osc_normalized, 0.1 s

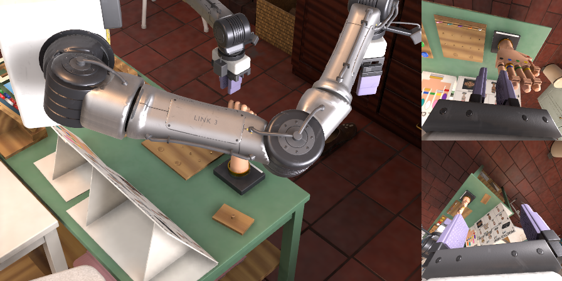R 590 -122 560, 0 0 -100, 0 -100 0, 94. L 382 207 294, -2 -1 -100, 55 -83 0, 20. Camera 157 -1083 1350, 9 71 -69, 99 -14 -2

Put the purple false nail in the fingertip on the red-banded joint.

[0.000, 0.000, 0.000, 0.000, 0.000, 0.000, -1.00, -0.026, 0.057, -0.087, 0.024, -0.022, 0.200, 0.58]
